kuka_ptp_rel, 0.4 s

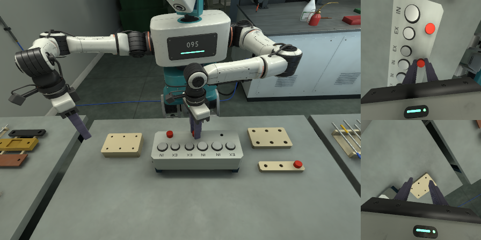R joints 131 72 -118 97 -77 99 -102, 420 -432 228, 0 0 -100, -82 -57 0, 55. L joints 93 9 -88 92 -87 92 -171, 412 -28 136, 0 0 -100, -97 -26 0, 25. Torso joints 343. Base. Camera 858 -93 664, -71 1 -71, 9 99 -7

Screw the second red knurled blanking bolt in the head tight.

R: PTP_REL {A1 -0.07, A2 -0.07, A3 -0.02, A4 -0.12, A5 0.00, A6 -0.06, A7 -0.06}
L: PTP_REL {A1 -0.02, A2 -0.02, A3 -0.01, A4 -0.08, A5 0.00, A6 0.00, A7 -0.06}
L: GRIP(40.3)
